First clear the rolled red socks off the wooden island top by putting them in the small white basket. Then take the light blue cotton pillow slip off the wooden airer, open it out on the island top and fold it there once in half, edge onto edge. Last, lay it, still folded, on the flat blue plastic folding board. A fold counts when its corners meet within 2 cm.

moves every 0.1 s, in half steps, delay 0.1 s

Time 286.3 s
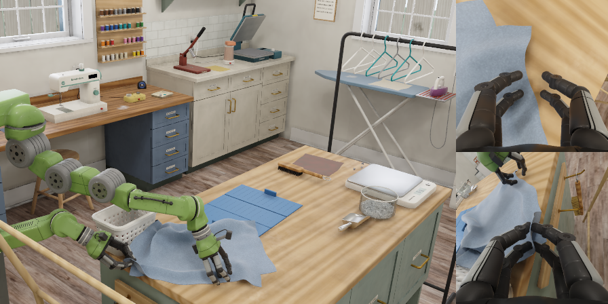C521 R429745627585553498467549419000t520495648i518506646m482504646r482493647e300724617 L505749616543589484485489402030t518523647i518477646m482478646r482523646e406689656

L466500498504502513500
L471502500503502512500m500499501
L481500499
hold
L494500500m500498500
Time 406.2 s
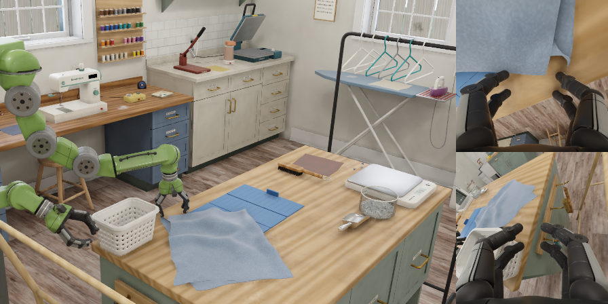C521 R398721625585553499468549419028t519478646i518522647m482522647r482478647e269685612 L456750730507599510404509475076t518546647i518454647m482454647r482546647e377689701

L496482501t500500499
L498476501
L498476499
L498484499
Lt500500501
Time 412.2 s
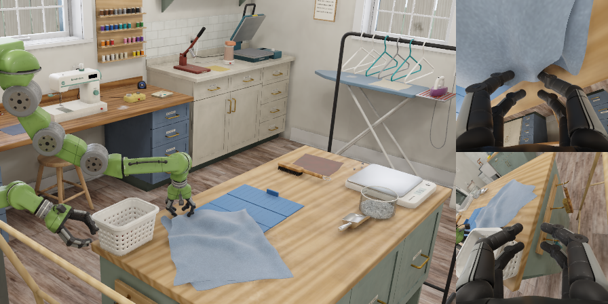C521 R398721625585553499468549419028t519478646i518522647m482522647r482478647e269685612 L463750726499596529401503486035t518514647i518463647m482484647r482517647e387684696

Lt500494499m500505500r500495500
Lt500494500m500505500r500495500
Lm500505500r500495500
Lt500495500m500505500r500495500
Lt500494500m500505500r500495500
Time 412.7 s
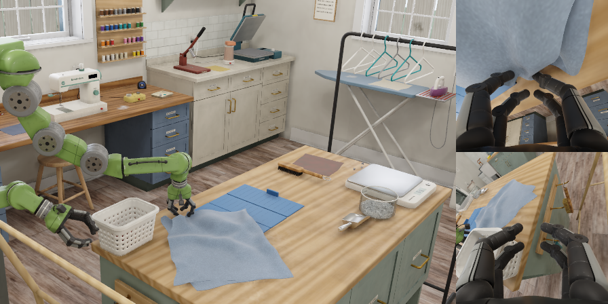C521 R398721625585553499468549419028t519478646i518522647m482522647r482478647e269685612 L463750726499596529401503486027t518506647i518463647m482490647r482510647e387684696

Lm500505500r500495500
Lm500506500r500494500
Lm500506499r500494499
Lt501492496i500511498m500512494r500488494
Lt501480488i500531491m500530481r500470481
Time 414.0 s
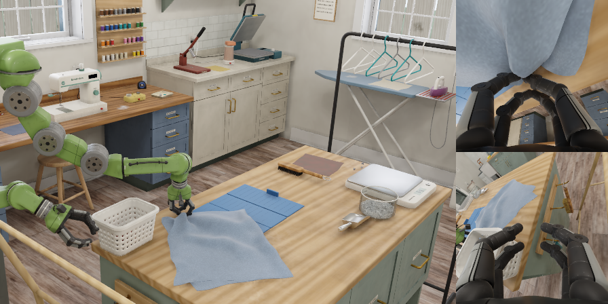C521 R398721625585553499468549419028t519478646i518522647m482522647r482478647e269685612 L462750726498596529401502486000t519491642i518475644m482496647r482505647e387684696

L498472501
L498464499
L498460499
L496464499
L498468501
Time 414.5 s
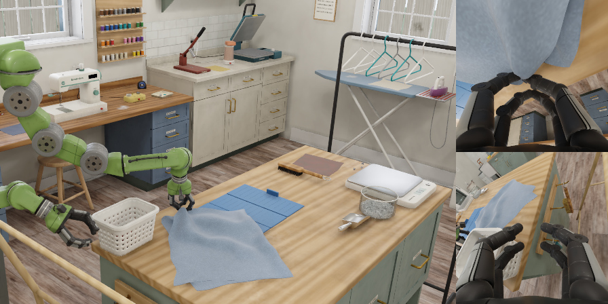C521 R398721625585553499468549419028t519478646i518522647m482522647r482478647e269685612 L462743726498596529401503486000t519491642i518475644m482496647r482505647e387683696

L498476501
L498486501
hold
hold
hold
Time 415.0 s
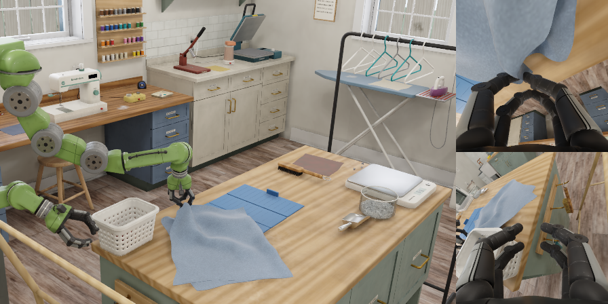C521 R398721625585553499468549419028t519478646i518522647m482522647r482478647e269685612 L462739726498596529401502486000t518491642i518476644m482496647r482505647e387682696

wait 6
L499492498
L500484494
L505474490
L508466485
L511456482
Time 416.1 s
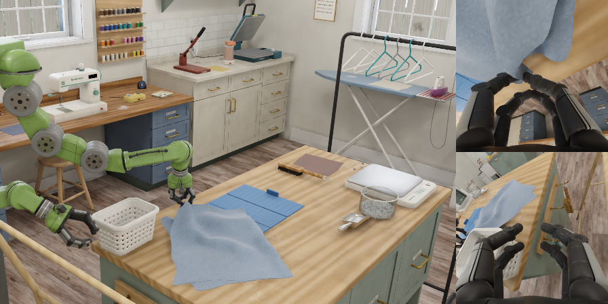C521 R398721625585553499468549419028t519478646i518522647m482522647r482478647e269685612 L464736725498596529401502486000t518491642i518476644m482496647r482505647e389680695

L511452480
L513450481
L514452483
L516450483
L516450483
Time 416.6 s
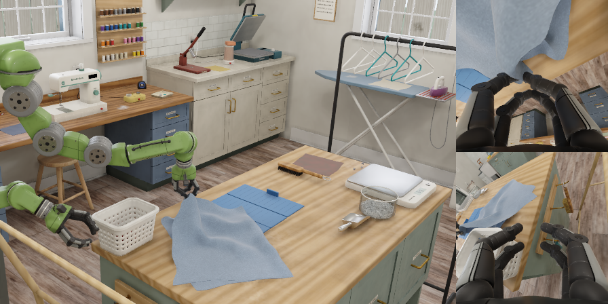C521 R398721625585553499468549419028t519478646i518522647m482522647r482478647e269685612 L468724720498596529401502486000t518491642i518476644m482496647r482505647e393673693

L516454485e524474495
L513460488e520476496
L507472490e514480498
L504478493e508484500
L499490498e504494501
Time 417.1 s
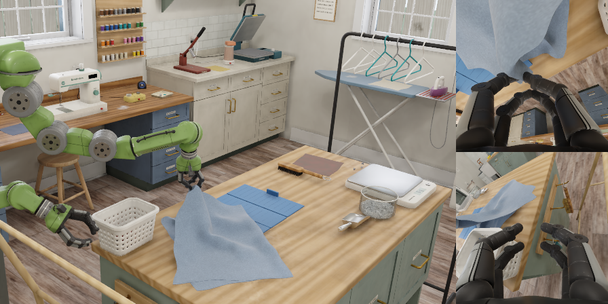C521 R398721625585553499468549419028t519478646i518522647m482522647r482478647e269685612 L472715717498596529401502486000t518491642i518476644m482496647r482505647e397668692

Le502498501
hold
hold
hold
hold
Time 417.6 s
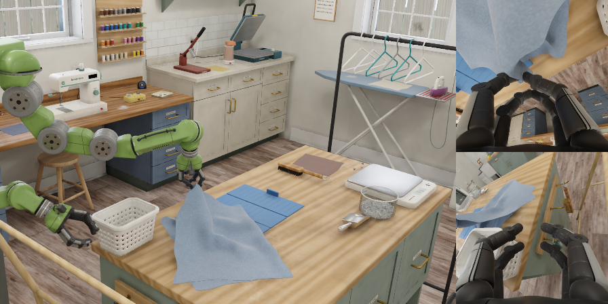C521 R398721625585553499468549419028t519478646i518522647m482522647r482478647e269685612 L472714717498596529401502486000t518491642i518476644m482496647r482505647e397667692

hold
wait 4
L490504501
L485510505499500498500
L476522509
L469532513501500496500
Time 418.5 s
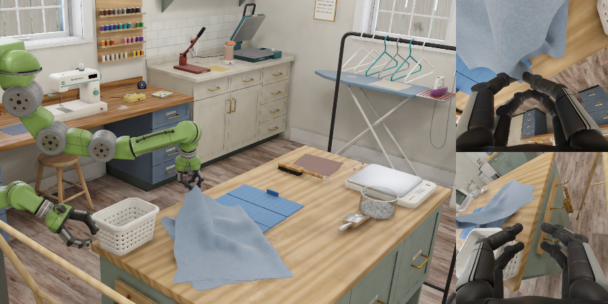C521 R398721625585553499468549419028t519478646i518522647m482522647r482478647e269685612 L470717718499596529401503486000t518491642i518476644m482496647r482505647e394670693

L463538517
L463538517501500496500
L463538517
L465540515501500498500
L467542514
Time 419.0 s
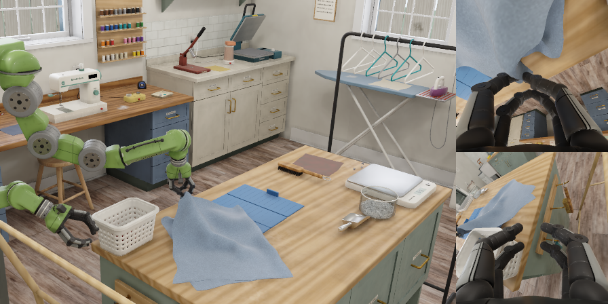C521 R398721625585553499468549419028t519478646i518522647m482522647r482478647e269685612 L461727722502596530401506486000t518491642i518475644m482496647r482505647e385681694

L468544512
L466544512
L468544512
L472542510
L480538510
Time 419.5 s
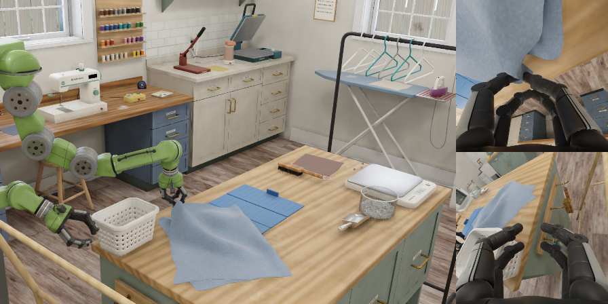C521 R398721625585553499468549419028t519478646i518522647m482522647r482478647e269685612 L454739725502595530401506486000t518491642i518475644m482496647r482505647e377688694

L490534507
L500530506
L506528505
L507524504499500498500
L507520502
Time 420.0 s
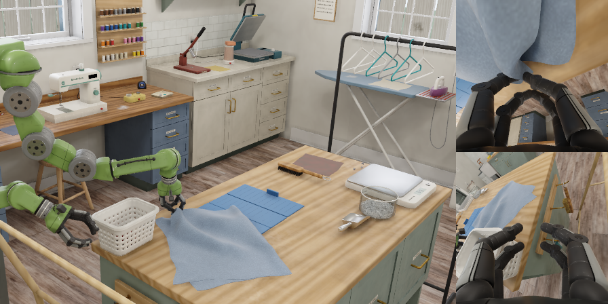C521 R398721625585553499468549419028t519478646i518522647m482522647r482478647e269685612 L454748727502595530401506486000t518491642i518476644m482496647r482505647e377690695

L509514503
L507510502
L502506501
L500502500t500479483
hold
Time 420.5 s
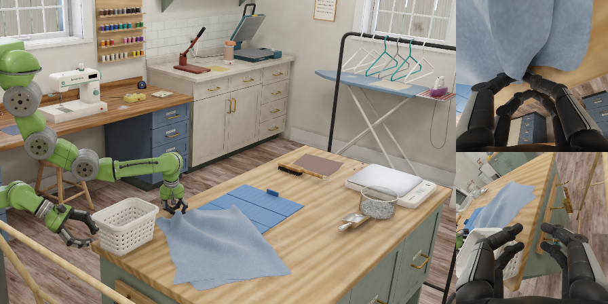C521 R398721625585553499468549419028t519478646i518522647m482522647r482478647e269685612 L456750728502596530401507486000t518491642i518475644m482496647r482505647e379689695

hold
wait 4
L499488498
L503476495
L509456489
L513440486
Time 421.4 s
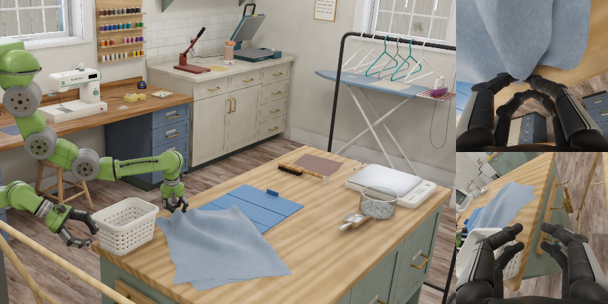C521 R398721625585553499468549419028t519478646i518522647m482522647r482478647e269685612 L457746726502596529401507486000t518491642i518476644m482496647r482505647e380688695

L512430484
Re502498499 L511432482e520482496
L511432482
L513430480
L510432476
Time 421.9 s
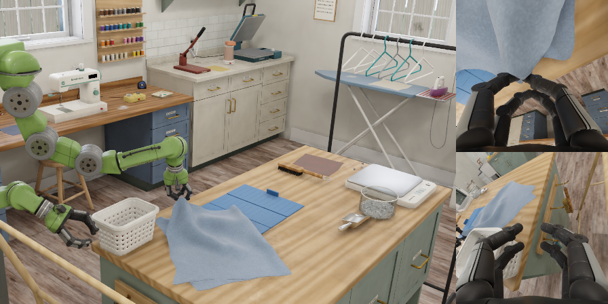C521 R398721625585553499468549419028t519478646i518522647m482522647r482478647e269685612 L461729722503595530401507486000t518491642i518476644m482496647r482505647e384682694

L508434471
L506436469
L505434467
L505436467
L505436467
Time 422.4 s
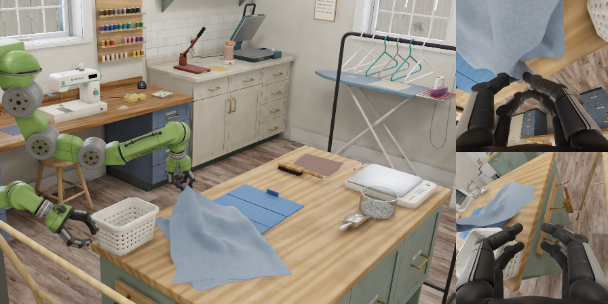C521 R398721625585553499468549419028t519478646i518522647m482522647r482478647e269685612 L464712714503595530401507486000t518491642i518476644m482496647r482505647e388674691

L505438467
L504440470
L503452476
L500468485
L498484494
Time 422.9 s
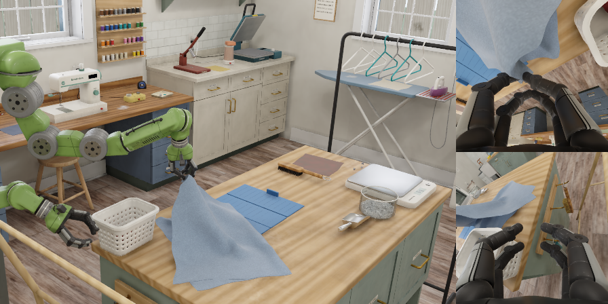C521 R398721625585553499468549419028t519478646i518522647m482522647r482478647e269685612 L465700707502595530401507486000t518491642i518476644m482496647r482505647e390665688

hold
hold
hold
L496498499
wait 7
L495506504
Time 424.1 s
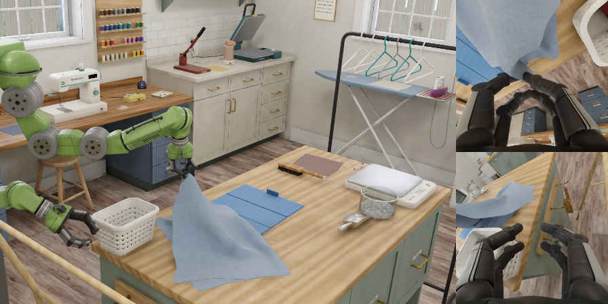C521 R398721625585553499468549419028t519478646i518522647m482522647r482478647e269685612 L465699707502595530401507486000t518491642i518476644m482496647r482505647e391665688

L490518509
L486534517
L483544522
L482552524
L480554525
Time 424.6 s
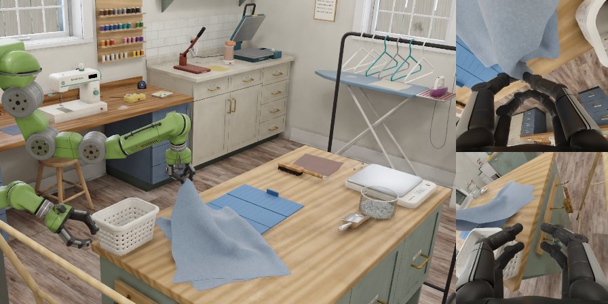C521 R398721625585553499468549419028t519478646i518522647m482522647r482478647e269685612 L463709711502596529401507486000t518491642i518476644m482496647r482505647e387671690

L481554527
L480554525
L481554522
L480556523
L478556523
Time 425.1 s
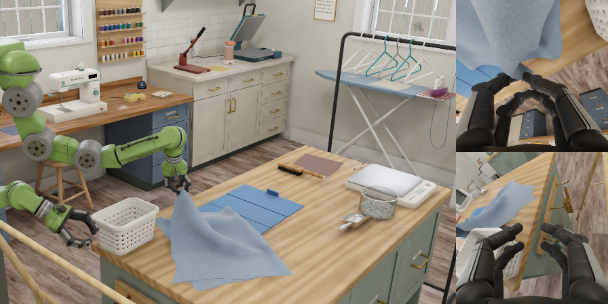C521 R398721625585553499468549419028t519478646i518522647m482522647r482478647e269685612 L458724718502596529401506486000t518491642i518476644m482496647r482505647e382680692

L475556522
L473556521
L474554518
L475550516
L479544514
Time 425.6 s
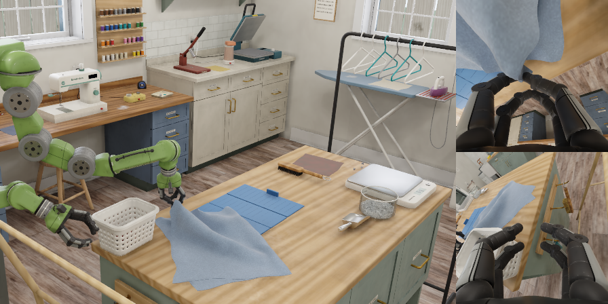C521 R398721625585553499468549419028t519478646i518522647m482522647r482478647e269685612 L453738723502596529401506486000t518491642i518476644m482496647r482505647e376688693

L486528510
hold
hold
hold
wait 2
L497510503
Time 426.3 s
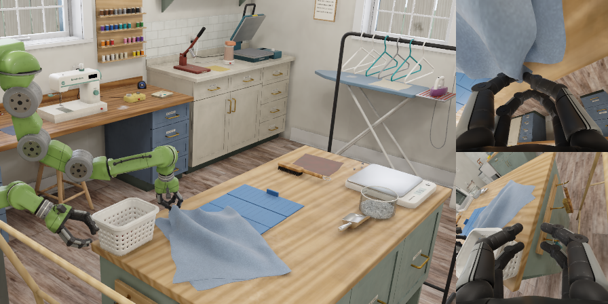C521 R398721625585553499468549419028t519478646i518522647m482522647r482478647e269685612 L451742724502595530401507486000t518491642i518476644m482496647r482505647e374689694

L497524505
L497532505
L497528505
L497520505
L496512501
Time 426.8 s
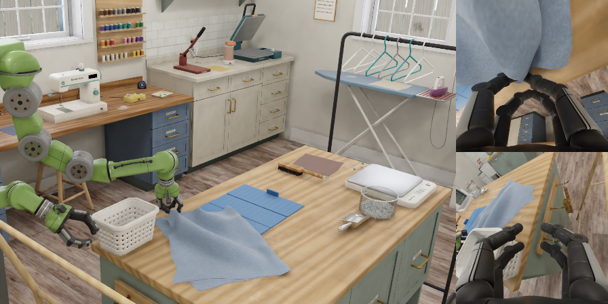C521 R398721625585553499468549419028t519478646i518522647m482522647r482478647e269685612 L451749726502596530401506486000t518491642i518476644m482496647r482505647e374691694

L498504501
hold
hold
hold
L496504499
L496506499
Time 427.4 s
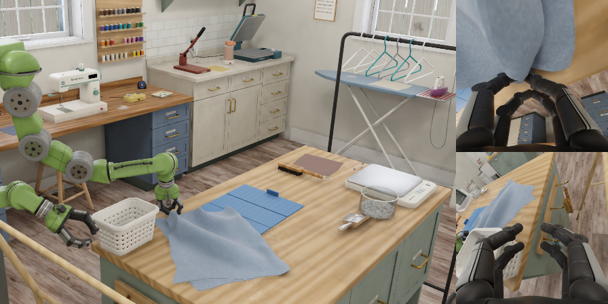C521 R398721625585553499468549419028t519478646i518522647m482522647r482478647e269685612 L452750726502596530401507486000t518491642i518476644m482496647r482505647e374691694

L496506499
hold
hold
hold
Lt500484487i500536484m500539469r500461469
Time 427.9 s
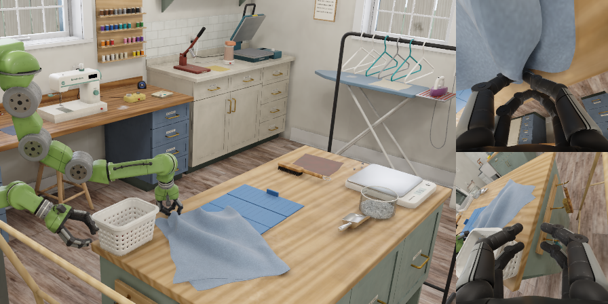C521 R398721625585553499468549419028t519478646i518522647m482522647r482478647e269685612 L451751726503596530401507486000t518491642i518476644m482496647r482505647e374691694

Lt500502497i500524493m500519487r500481487
Lt500522504i500510501m500494498r500506498
Lt500526505i500504502m500486500r500514500
Lt500526505i500500503
Lt500521504
Lt500518503i500498502
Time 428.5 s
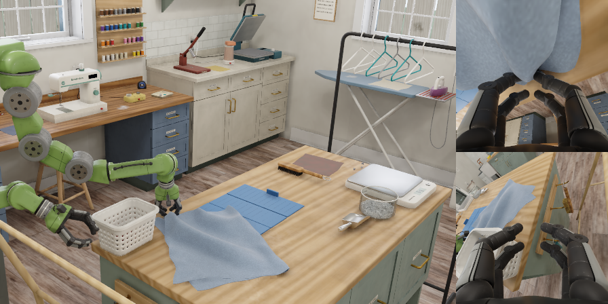C521 R398721625585553499468549419028t519478646i518522647m482522647r482478647e269685612 L452750726503596529401507486016t518514645i518482646m482484646r482516646e374691694

Lt501514503
hold
Lt500501501i500507498m500505499r500495499
L493508498t500492498i500515494m500513495r500487495
Lt500486496i500522490m500521491r500479491
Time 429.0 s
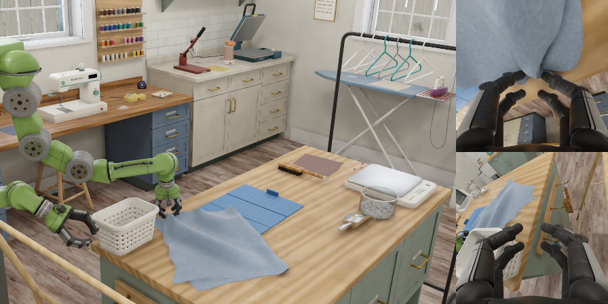C521 R398721625585553499468549419028t519478646i518522647m482522647r482478647e269685612 L452750726502596529401507486022t518521645i518483647m482484646r482517646e374691694

Lm500517493r500483493
Lt500494499i500509497m500507498r500493498
Lt500499501i500502501m500502501r500498501
Lt500500502i500499502m500499502r500501502
Lt500501502i500498502m500498502r500502502
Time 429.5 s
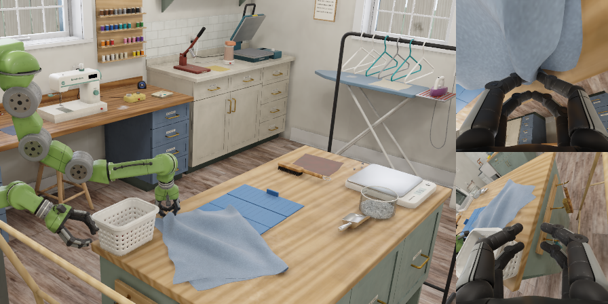C521 R398721625585553499468549419028t519478646i518522647m482522647r482478647e269685612 L451750725502596529401507486003t518513644i518495643m482493643r482507643e374691694

Lm500498501r500502501
Li500499501
Li500499501m500498501r500502501
Lt500502501i500498501
Lm500498501r500502501
hold
Lt500503502
hold
L496504499501500498500t500504502i500497501m500498501r500502501
L491502497502500493500t500511502i500488502m500489502r500511502
L486498496502500487500t501520502i500477502m500478501r500522501
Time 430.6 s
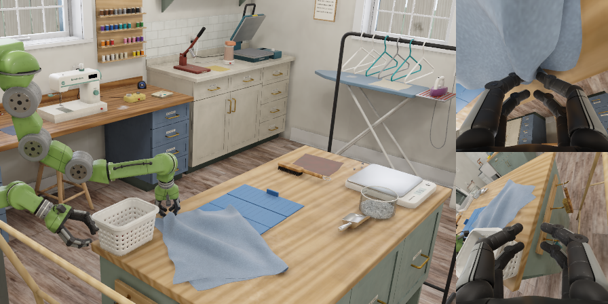C521 R398721625585553499468549419028t519478646i518522647m482522647r482478647e269685612 L451750725503595530401508486007t518513645i518490646m482489646r482511646e372692694

L486498496502500485500t501524501i500473500m500475500r500525500
L489500497502500487500t501522501i500480500
L491502497504500486500t500519500
L491502497502500487500t500516501
L491504497502500493500t500514501
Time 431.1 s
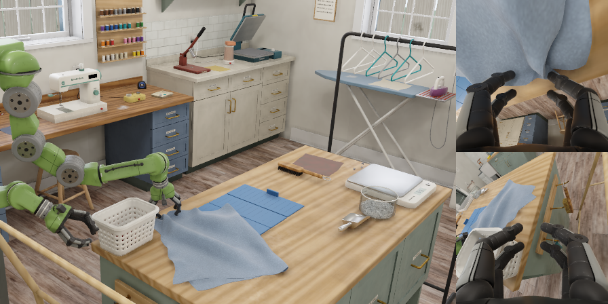C521 R398721625585553499468549419028t519478646i518522647m482522647r482478647e269685612 L450749724515594531403520486055t518534645i518463647m482463647r482537647e364696692

Lt500512501m500499500
L493506498t500511501
hold
L493506498t500510502
L493506498
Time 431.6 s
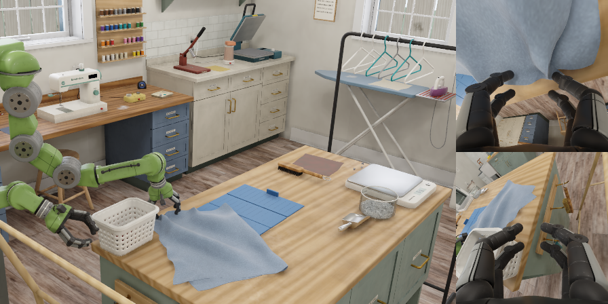C521 R398721625585553499468549419028t519478646i518522647m482522647r482478647e269685612 L450748724517593532404522486061t518540646i518462647m482462647r482538647e363696692

L493506496t501508502
L491506497
Lt501507501
L493506498t501506501
L493506496
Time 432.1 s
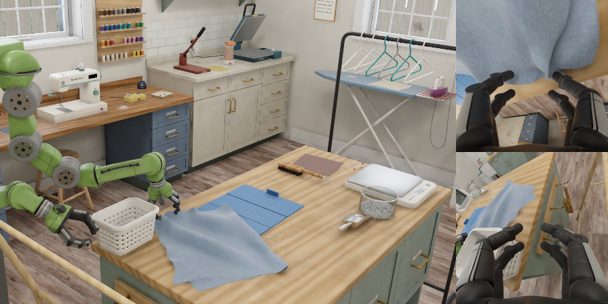C521 R398721625585553499468549419028t519478646i518522647m482522647r482478647e269685612 L449748724517593532403522486062t519540647i518462647m482462647r482538647e363696692

hold
L493504496t500505500
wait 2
Lt500504500
hold
Lt500503500
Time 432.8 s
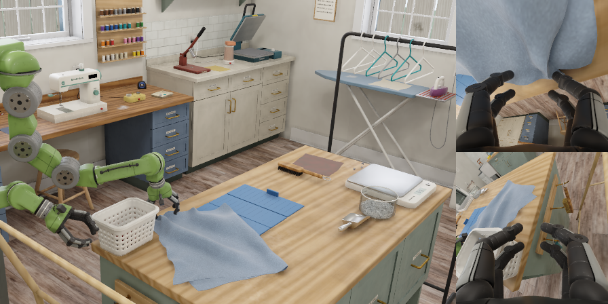C521 R398721625585553499468549419028t519478646i518522647m482522647r482478647e269685612 L449748723517593532403522486061t518540647i518462647m482462647r482538647e362696692

hold
Lt501503500
Lt501502500
L494504500498488501500
L490504503498476501500
L492504507497468505500
L494506508494468508500t500502501
L494508508491468513500
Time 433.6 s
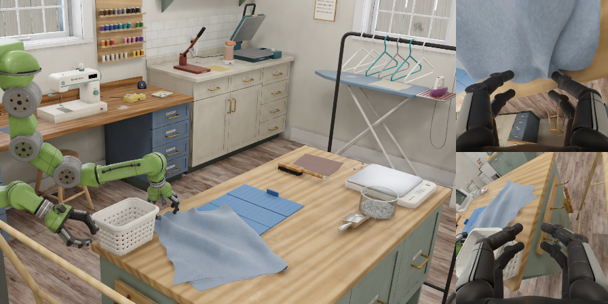C521 R398721625585553499468549419028t519478646i518522647m482522647r482478647e269685612 L447748725509594532407519469061t519539646i518462647m482462647r482538647e367694693

L494508508490468515500
L494510508489468518500
L492510509487470519500
L493508506489480514500
hold
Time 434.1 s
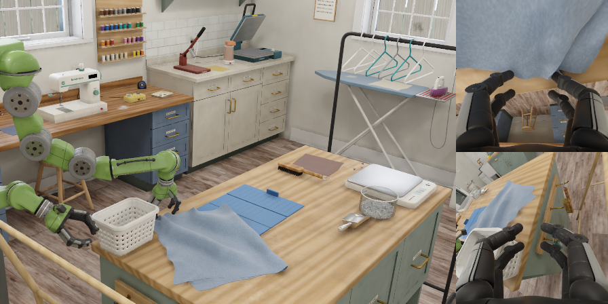C521 R398721625585553499468549419028t519478646i518522647m482522647r482478647e269685612 L446750727487597522417501445061t518539647i518462647m482462647r482538647e379686697

Lt500501500i500499500
Lt500499500
Lt500498500i500504500m500504500r500496500
Lt500494499i500510499m500510499r500490499
L496500499505502494500t500493499i500512499m500511499r500489499
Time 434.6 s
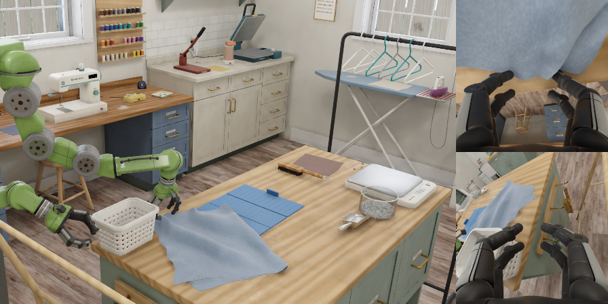C521 R398721625585553499468549419028t519478646i518522647m482522647r482478647e269685612 L446750727486597521418500443061t519539647i518463646m482464647r482536647e379686697

L494496495513504481500
L494492493515510479500t500495500
L496496493509516487500t500496500
L503502497501514502500t500497500
L506508500491508519500
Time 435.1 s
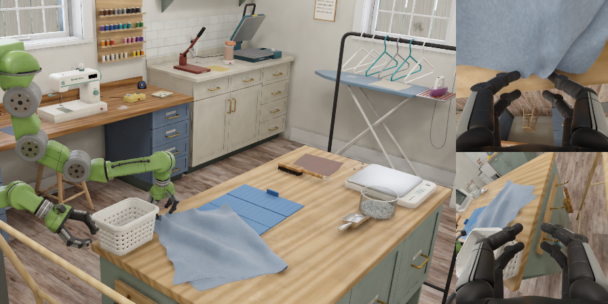C521 R398721625585553499468549419028t519478646i518522647m482522647r482478647e269685612 L446749726498596528414513451042t518531646i518473645m482473646r482527646e372690695

L505510503488502522500i500500501
L503506503491500513500m500500501r500500501
L498502501
hold
hold
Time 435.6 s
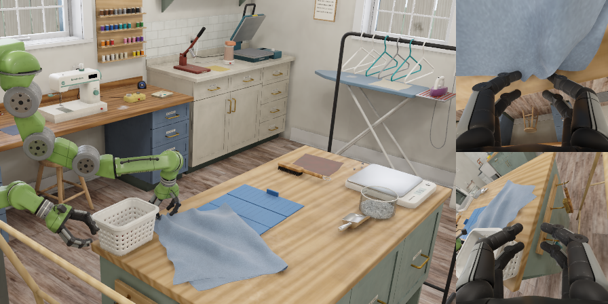C521 R398721625585553499468549419028t519478646i518522647m482522647r482478647e269685612 L447750726488597522412500452040t518531646i518475645m482473646r482527646e379686697

L496502499
L498502501t500492499i500509498m500510497r500490497
L501502502t500481495i500526491m500526490r500474490
L501502502t500469488i500541480m500541479r500459479
L501500504t500469485i500541476m500540476r500460476
